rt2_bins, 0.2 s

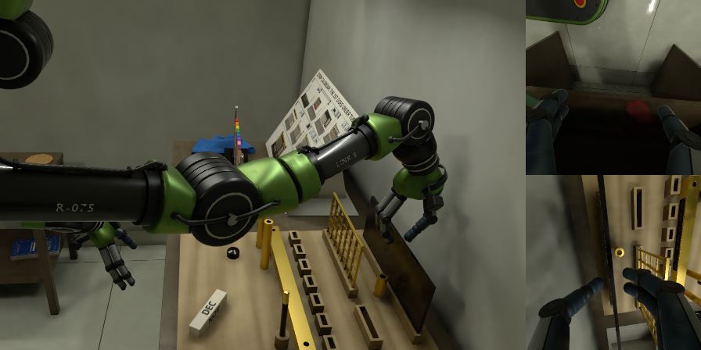R 774 43 939, -10 0 -99, -99 0 10, 26, tips 0 -22 145, 12 21 147, -12 21 147. L 232 295 682, 48 0 -88, 0 100 -1, 126, tips 0 72 146, 12 -71 147, -12 -71 147. Base. Camera 385 -598 1423, 16 86 -48, 99 -14 7

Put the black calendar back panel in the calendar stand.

0 128 128 128 128 128 128 220 128 132 128 128 124 128 128 124 128 128 128 128 128 128 128 1 128 128 128 128 128 128 128 128 128 128 128 128
